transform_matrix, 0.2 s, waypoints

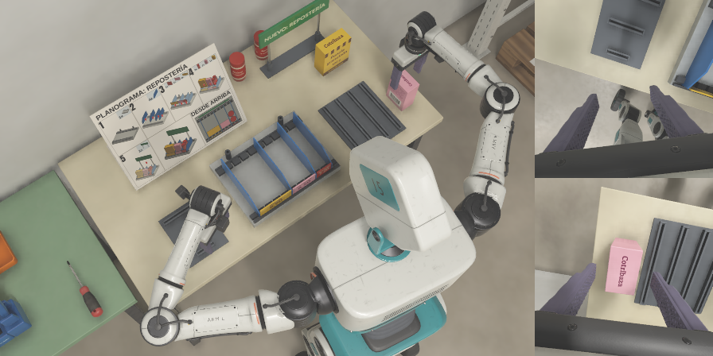R 573 -409 139, 0 0 -100, -19 98 0, 85. L 350 329 192, 0 0 -100, 58 -81 0, 80. Base. Camera -216 402 1852, 36 -15 -92, -44 -90 -3
right matrix: -0.981 -0.195 0.000 0.573 -0.195 0.981 -0.003 -0.409 0.001 -0.003 -1.000 0.139; gripper: 0.085
left matrix: 0.812 0.584 -0.002 0.350 0.584 -0.812 0.002 0.329 -0.001 -0.003 -1.000 0.192; gripper: 0.080
base: 0.000 0.000 0.000

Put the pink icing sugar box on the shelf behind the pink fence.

right matrix: -0.983 -0.186 0.000 0.571 -0.186 0.983 -0.002 -0.410 0.001 -0.002 -1.000 0.114
left matrix: 0.811 0.585 -0.002 0.350 0.585 -0.811 0.002 0.328 0.000 -0.003 -1.000 0.192
